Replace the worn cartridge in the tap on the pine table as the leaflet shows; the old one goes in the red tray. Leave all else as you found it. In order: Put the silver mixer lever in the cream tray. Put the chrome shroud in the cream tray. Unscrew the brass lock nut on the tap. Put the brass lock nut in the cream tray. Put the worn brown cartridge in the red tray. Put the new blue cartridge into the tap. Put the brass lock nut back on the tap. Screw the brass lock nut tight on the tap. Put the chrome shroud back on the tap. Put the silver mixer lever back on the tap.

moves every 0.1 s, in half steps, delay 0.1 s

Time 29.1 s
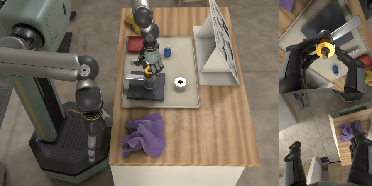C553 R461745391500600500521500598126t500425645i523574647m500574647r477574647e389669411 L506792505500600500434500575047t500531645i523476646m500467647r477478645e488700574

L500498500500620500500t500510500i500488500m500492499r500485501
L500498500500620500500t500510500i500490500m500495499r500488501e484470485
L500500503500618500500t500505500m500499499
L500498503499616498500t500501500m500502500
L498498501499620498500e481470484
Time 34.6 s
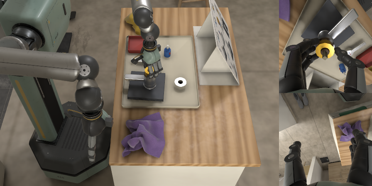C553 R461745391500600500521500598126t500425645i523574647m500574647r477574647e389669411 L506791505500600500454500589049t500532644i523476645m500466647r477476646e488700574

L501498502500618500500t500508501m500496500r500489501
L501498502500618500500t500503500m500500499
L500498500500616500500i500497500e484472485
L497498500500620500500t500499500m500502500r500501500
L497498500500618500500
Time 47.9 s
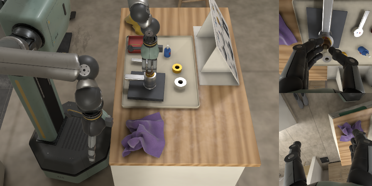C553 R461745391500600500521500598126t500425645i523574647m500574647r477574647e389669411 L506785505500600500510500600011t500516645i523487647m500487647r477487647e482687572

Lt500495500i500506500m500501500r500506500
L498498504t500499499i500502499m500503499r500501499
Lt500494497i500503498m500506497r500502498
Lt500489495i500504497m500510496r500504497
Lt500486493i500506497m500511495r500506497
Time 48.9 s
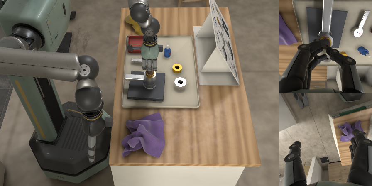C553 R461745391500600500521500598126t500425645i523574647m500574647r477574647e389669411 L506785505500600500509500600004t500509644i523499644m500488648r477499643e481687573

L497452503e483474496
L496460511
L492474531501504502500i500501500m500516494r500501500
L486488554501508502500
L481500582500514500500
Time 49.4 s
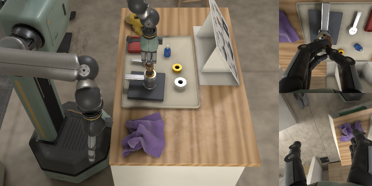C553 R461745391500600500521500598126t500425645i523574647m500574647r477574647e389669411 L506775506500600500510500600004t500508644i523500643m500487648r477499643e478681576

L478508598500520500500e500490589
L476516604500524500500e496492590
L476518602500526500500i500501500m500517493r500501500e493498587
L476520599501528502500e490502587
L476524599501528502500e486506585
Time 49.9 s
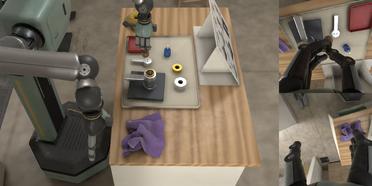C553 R461745391500600500521500598126t500425645i523574647m500574647r477574647e389669411 L500778532500600500529500596003t500508644i523500643m500487648r477500643e478678600

L481526601500528500500e483510585
L479528602500526500500
L476530602501524502500e486536591
L476532592501522502500m500518492e485544584
L480532578500516500500
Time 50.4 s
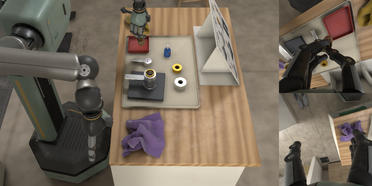C553 R461745391500600500521500598126t500425645i523574647m500574647r477574647e389669411 L495784557500600500551500586003t500508644i523501643m500487648r477501643e473683625

L485528557502510499500
L490526535503506500500
L495520515e506520513
L498510504500502500500
hold
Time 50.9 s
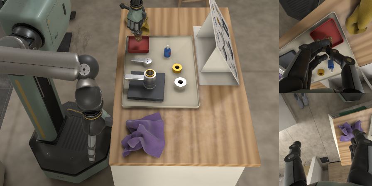C553 R461745391500600500521500598126t500425645i523574647m500574647r477574647e389669411 L491793573499600500561500580003t500508644i523501643m500487648r477501643e470691637

hold
hold
hold
hold
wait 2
L498510501t500492497m500519492
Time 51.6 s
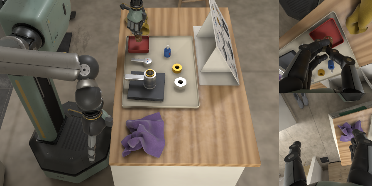C553 R461745391500600500521500598126t500425645i523574647m500574647r477574647e389669411 L491793573499600500561500579003t500508644i523501643m500487648r477501643e471692637

L497524503
L497532503e516530500
L497536503e518540503
L498530501
L498522501t500493497m500514494
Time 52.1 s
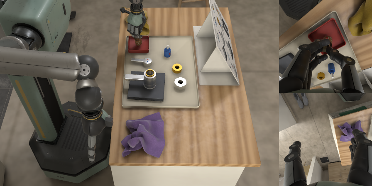C553 R461745391500600500521500598126t500425645i523574647m500574647r477574647e389669411 L491799573499600500561500579003t500509644i523501643m500488648r477501643e473697637

L498510501t500498499m500505498
L498502501t500501500m500499500
Li500499500r500499500
Lt500501500i500498500m500499500r500498500
Lt500501500
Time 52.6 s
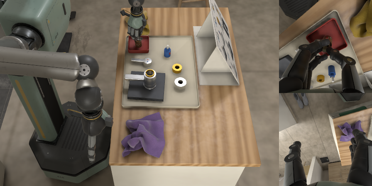C553 R461745391500600500521500598126t500425645i523574647m500574647r477574647e389669411 L491803573500600500561500579007t500511645i523500643m500486649r477500643e475699637

Lt500503499i500496500m500497499r500496500
Lt500508500i500489502m500495499r500490502
Lt500512500i500484502m500493498r500485502
Lt500513501i500482503m500492499r500482503
Lt500513501i500483502m500491500r500483502
Lt500510500i500486501m500492500r500486501
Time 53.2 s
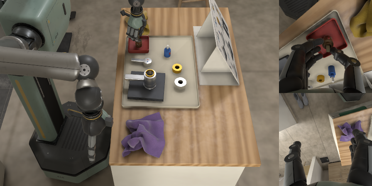C553 R461745391500600500521500598126t500425645i523574647m500574647r477574647e389669411 L491803573499600500561500579026t500522645i523484646m500479647r477484646e475699637

hold
Lt500503500
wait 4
L498498501
hold
hold
L498482501
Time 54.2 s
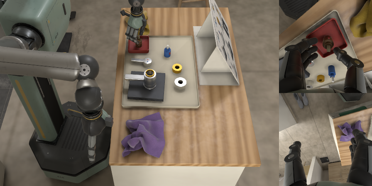C553 R461745391500600500521500598126t500425645i523574647m500574647r477574647e389669411 L491803573499600500561500579040t500530645i523472646m500472647r477473646e475699637

L498464501t500501500i500498500m500498500r500498500
L504460499500502500500t500505500i500495500m500495500r500494500
L516466494500506500500t500507500i500493500m500493500r500493500
L542472485500514500500
L567478474500524500500
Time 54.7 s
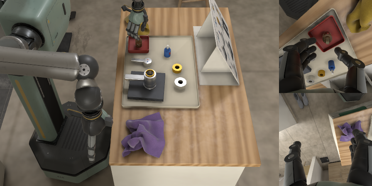C553 R461745391500600500521500598126t500425645i523574647m500574647r477574647e389669411 L494795572500600500564500577049t500534645i523468646m500467647r477467646e473696637

L583488468500534500500e527486443
L589492466500540500500e529486436
L589496466499542498500e530492433
L585502467499542498500
L575508473500536497500
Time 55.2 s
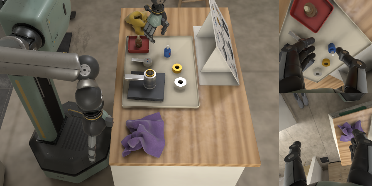C553 R462745391500600500521500598126t500425645i523574647m500574647r477574647e389669411 L518793562499600500586501551054t500536645i523465646m500465647r477466646e480692622

L564514477500526497500
L540522485499514498500e522532468
L518524493499508498500e517534486
L506514500
hold
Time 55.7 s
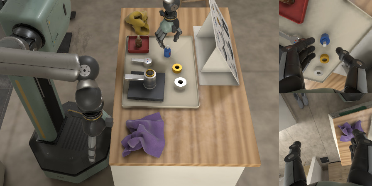C553 R462746391500600500521500598126t500425645i523574647m500574647r477574647e389669411 L530798557499600500594501535054t500536645i523465646m500465647r477466646e486698611

hold
hold
L498500501500512500500
L497500503500528500500
L496500501500546500500
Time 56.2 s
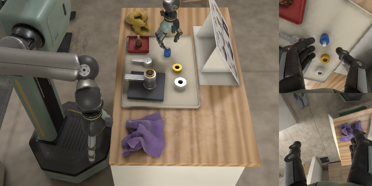C553 R461745391500600500521500598126t500425645i523574647m500574647r477574647e389669411 L530798557500600500596500528054t500536645i523465646m500465647r477466646e486698611

L496498501500560500500e503504497
L497498503500574500500
L497498503500582500500e503506497
L497498503500584500500
L497500503500586500500
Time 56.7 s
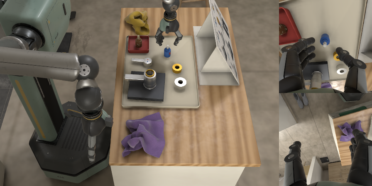C553 R461745391500600500521500598126t500425645i523574647m500574647r477574647e389669411 L530798557500600500596500472054t500536645i523465646m500465647r477466646e486698611

L496500501500586500500e503504497
L496498501500584500500
L497500503500586500500e502504499
L497498500500588500500e503508500
L497498503500586500500
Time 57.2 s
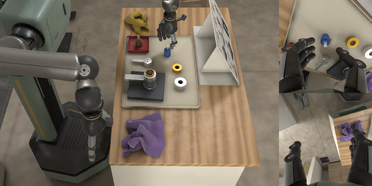C553 R461745391500600500521500598126t500425645i523574647m500574647r477574647e389669411 L529798557500600501538501408054t500536645i523465646m500465647r477466646e486697611

L497500503500584500500e500500497
L497500503500576500500e502506499
L497498503498562501500
L498498501498548501500
L498498501500532500500
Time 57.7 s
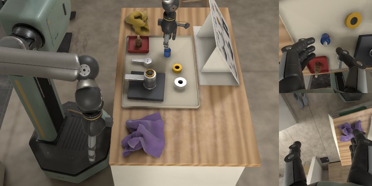C553 R461745391500600500521500598126t500425645i523574647m500574647r477574647e389669411 L529798557500600500470500405054t500536645i523465646m500465647r477466646e486698611

L497498503499516498500
L497498503499506498500
hold
hold
L498514501500512500500e507516496
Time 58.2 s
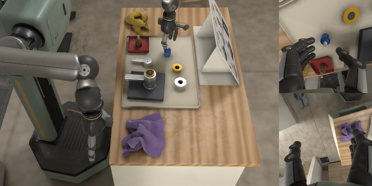C553 R461745391500600500521500598126t500425645i523574647m500574647r477574647e389669411 L529798557500600500459500409054t500536645i523465646m500465647r477466646e485697611

L498528501500524500500e513532497
L498534501500524500500
L500534503500518500500
L500536503500510500500
L500534500t500498500i500502500m500502500r500501500
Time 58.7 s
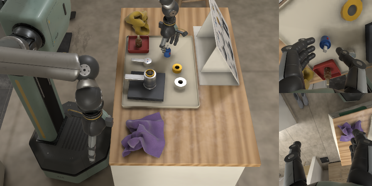C553 R462745391500600500521500598126t500425645i523574647m500574647r477574647e389669411 L529806557500600500445500417054t500536645i523465646m500465647r477466646e487702611

L498528501t500495500i500505500m500505500r500505500
L498518501t500491500i500508500m500509500r500508500
Lt500489500i500511500m500511500r500511500
Lt500488500i500512500m500512500r500511500
L497498500t500488500i500511500m500511500r500511500
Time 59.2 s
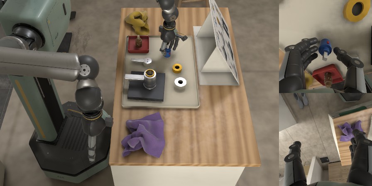C553 R461745391500600500521500598126t500425645i523574647m500574647r477574647e389669411 L530812557500600500444500417037t500528645i523474647m500474647r477474646e489706610

Lt500497499i500500499m500501499r500499500
Lt500495497i500499499m500504498r500499499
Lt500491496i500500499m500507497r500500499
Li500502499
Lt500489497i500505499m500511497r500505499
